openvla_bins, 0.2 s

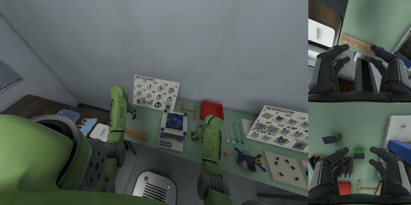R 330 270 801, -1 62 79, -98 -15 11, 50, tips 18 -33 147, 18 33 147, -18 33 146, -18 -33 147. L -188 101 783, 0 62 79, 100 -6 5, 51, tips 18 33 147, 18 -33 147, -18 -33 147, -18 33 146. Base. Head 17 52. Camera 887, 0 -62 -79

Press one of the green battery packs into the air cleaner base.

128 131 131 128 128 128 101 128 128 128 128 128 128 128 128 128 128 128 128 128 128 128 128 128 128 102 128 128 128 128 128 128 128 128 128 128 128 128 128 128 128 128 128
